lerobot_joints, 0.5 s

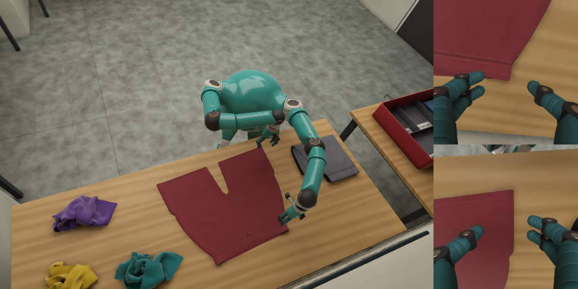R joints 144 21 -68 100 110 -95 -13, 310 135 902, 0 0 -100, -58 82 0, 60, tips 0 -40 145, 12 38 147, -12 38 147. L joints 138 54 -98 37 111 -98 -39, 690 301 903, 0 0 -100, -63 77 0, 60, tips 0 39 145, 12 -38 146, -12 -38 146. Torso joints 280. Base. Camera 1202 -22 2130, -55 -7 -83, -24 97 8
{"right_j1.pos": 144.0, "right_j2.pos": 21.3, "right_j3.pos": -67.6, "right_j4.pos": 99.8, "right_j5.pos": 110.5, "right_j6.pos": -94.9, "right_j7.pos": -12.6, "right_grip.pos": 48, "right_thumb_x.pos": 0.0, "right_thumb_y.pos": -39.6, "right_thumb_z.pos": 145.5, "right_index_x.pos": 11.5, "right_index_y.pos": 37.8, "right_index_z.pos": 146.8, "right_middle_x.pos": -11.5, "right_middle_y.pos": 37.8, "right_middle_z.pos": 146.8, "left_j1.pos": 138.2, "left_j2.pos": 54.2, "left_j3.pos": -97.8, "left_j4.pos": 37.4, "left_j5.pos": 110.7, "left_j6.pos": -97.9, "left_j7.pos": -38.6, "left_grip.pos": 47, "left_thumb_x.pos": 0.0, "left_thumb_y.pos": 39.1, "left_thumb_z.pos": 145.1, "left_index_x.pos": 11.5, "left_index_y.pos": -37.5, "left_index_z.pos": 146.4, "left_middle_x.pos": -11.5, "left_middle_y.pos": -37.5, "left_middle_z.pos": 146.4, "t1.pos": 279.6, "forward.pos": 0.0, "left.pos": 0.0, "turn_left.pos": 0.0}

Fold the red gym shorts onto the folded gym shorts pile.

{"right_j1.pos": 139.6, "right_j2.pos": 20.0, "right_j3.pos": -71.5, "right_j4.pos": 104.2, "right_j5.pos": 105.2, "right_j6.pos": -90.7, "right_j7.pos": -9.7, "right_grip.pos": 40, "right_thumb_x.pos": 0.0, "right_thumb_y.pos": -31.4, "right_thumb_z.pos": 145.0, "right_index_x.pos": 11.5, "right_index_y.pos": 30.4, "right_index_z.pos": 146.4, "right_middle_x.pos": -11.5, "right_middle_y.pos": 30.4, "right_middle_z.pos": 146.4, "left_j1.pos": 133.6, "left_j2.pos": 56.0, "left_j3.pos": -98.3, "left_j4.pos": 44.1, "left_j5.pos": 110.9, "left_j6.pos": -91.3, "left_j7.pos": -37.7, "left_grip.pos": 39, "left_thumb_x.pos": 0.0, "left_thumb_y.pos": 31.0, "left_thumb_z.pos": 144.7, "left_index_x.pos": 11.5, "left_index_y.pos": -30.6, "left_index_z.pos": 146.0, "left_middle_x.pos": -11.5, "left_middle_y.pos": -30.6, "left_middle_z.pos": 146.0, "t1.pos": 279.2, "forward.pos": 0.0, "left.pos": -0.3, "turn_left.pos": 0.0}
